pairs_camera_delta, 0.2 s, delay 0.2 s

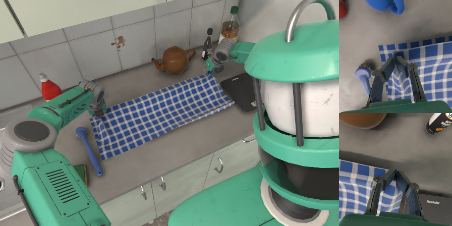R 192 -202 1181, -17 26 95, 91 -34 26, 5. L -304 5 1027, -14 35 92, 88 -38 28, 4. Base. Camera 884, 0 -60 -80

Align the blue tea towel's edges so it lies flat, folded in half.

R: position x=+12 y=+5 z=-53 rotation rx=+1.8 ry=+2.9 rz=-2.8 grip=-5 | L: position x=+15 y=-4 z=-47 rotation rx=+0.9 ry=-0.2 rz=+1.3 grip=-4 | base forward=+0 left=+0 turn_left=+0.0
